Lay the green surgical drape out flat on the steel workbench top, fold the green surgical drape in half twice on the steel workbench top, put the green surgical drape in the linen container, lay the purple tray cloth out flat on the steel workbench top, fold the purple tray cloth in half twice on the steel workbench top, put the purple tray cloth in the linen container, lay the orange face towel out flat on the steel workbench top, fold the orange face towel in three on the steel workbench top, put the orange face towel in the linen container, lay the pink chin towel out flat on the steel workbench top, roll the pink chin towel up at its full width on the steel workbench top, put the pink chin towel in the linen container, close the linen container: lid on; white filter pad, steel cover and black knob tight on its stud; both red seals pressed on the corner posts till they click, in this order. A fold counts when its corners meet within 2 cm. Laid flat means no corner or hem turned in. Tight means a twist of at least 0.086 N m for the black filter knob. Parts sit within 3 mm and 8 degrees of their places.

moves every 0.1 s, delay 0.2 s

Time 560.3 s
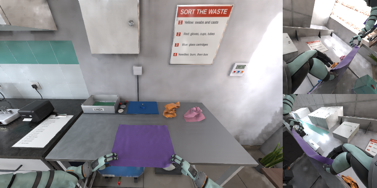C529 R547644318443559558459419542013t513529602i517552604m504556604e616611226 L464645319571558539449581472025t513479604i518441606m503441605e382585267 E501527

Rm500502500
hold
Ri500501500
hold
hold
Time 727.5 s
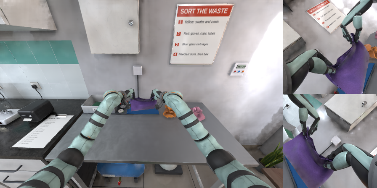C529 R521584389476582551466443575000t513531605i519543606m504543606e573596295 L488584388525583550462556426000t511467606i514455606m504456606e431598296 E501527

B511541499
B513549500
B515555500
B516559499
B516562499
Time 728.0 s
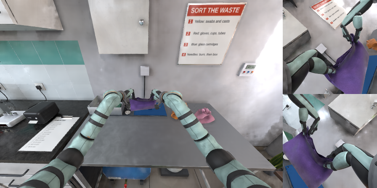C529 R521584389476583551466444575000t513531605i519543606m504543606e572596295 L487584388525583550463556426000t511467606i514455606m504456606e430598296 E501527

B517564499
B518565499
B517564500
B516562500
B516559499
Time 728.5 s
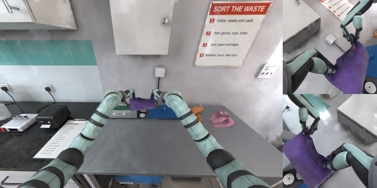C529 R522584389477583551466444575000t513531605i519543606m504543606e576596294 L488584388526583550463556426000t511467606i514455606m504456606e434598295 E501527

B514554499
B512548500
L503498497 B511541500
B509532500
B507524500
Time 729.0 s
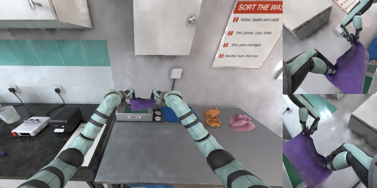C529 R522584388477583551466444575000t513531605i519543606m504543606e578596293 L488584387526583550463556426000t511467606i514455606m504456606e436598295 E501527

B504515500
hold
hold
hold
hold
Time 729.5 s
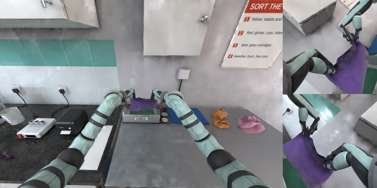C529 R523584388477583551466444575000t513531605i519543606m504543606e578596293 L489584387526583550463556426000t511467606i514455606m504456606e436598295 E501527

hold
hold
hold
hold
hold
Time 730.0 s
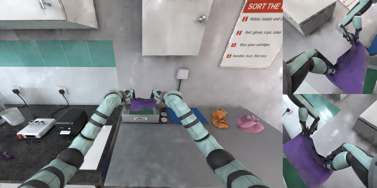C529 R522584389477583551466444575000t513531605i519543606m504543606e576596294 L488584387526583550463556426000t511467606i514455606m504456606e434598295 E501527

R501498498 L501498498
hold
L499498499
hold
R500497499e500502503 Le500502503
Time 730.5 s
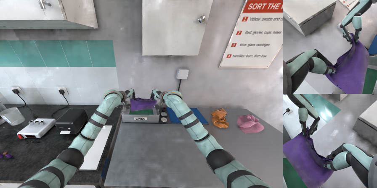C529 R522584389477583551466444575000t513531605i519543606m504543606e576596294 L488584387525583550463556426000t511467606i514455606m504456606e434598295 E501527

Re500504505 L500497498e501504505
Re500506505 Le501506506
Re500506506 Le501506506
Re500507507 Le501507507
Re500508508 Le501508508
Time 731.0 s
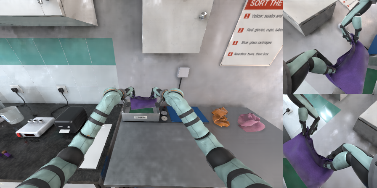C530 R522581388477583551466444575000t513531605i519543606m504543606e576594294 L488581386526583550463556426000t511467606i514455606m504456606e434597296 E501527

R500497498e500509509 Le501509509
Re499510510 Le501509510
R501496498e499511510 L500497499e501510511
Re499511511 Le502510512
Re500511512 Le502511512
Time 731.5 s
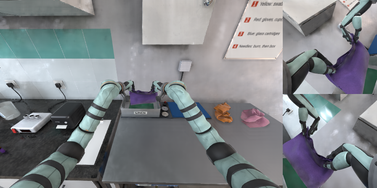C531 R522572384477583551466444575000t513531605i519543606m504543606e576591295 L488572383525583550463556426000t511467606i514455606m504456606e435593296 E501527

Re499510513 Le501511513
Re499511513 Le501511513
Re499511513 L499496498e502510513
Re498510513 Le503510513
Re498510513 Le503510513
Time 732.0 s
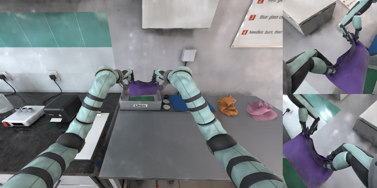C534 R522557377477583551466444575000t513531605i519543606m504543606e576584296 L488558376526583550463556426000t511467606i514455606m504456606e435586298 E501527

Re498510513 Le502510513
Re498510513 Le502510514
Re498510514 Le503509514
Re498510514 L500498499e503509514
R500498499e498509514 Le503509514
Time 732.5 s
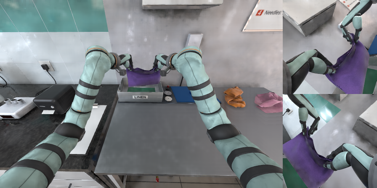C537 R522543370477583551466444575000t513531605i519543606m504543606e574576296 L488543369526583550463556426000t511467606i514455606m504456606e437578298 E501527

Re497509514 L500498498e503509514
R500498498e497509513 Le503509513
Re498507510 L499499498e503507510
R500499498e498506508 Le502506508
Re498505506 L500499498e502505506
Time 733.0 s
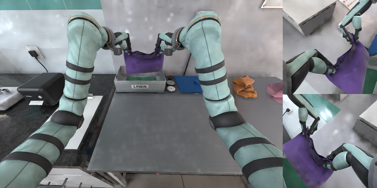C541 R521530363477583551466444576000t513531605i519543606m504543606e573566294 L488530361526583550463556426000t511467606i514455606m504456606e438568297 E501527

Re499505505 Le502504505
R501499499
hold
hold
hold
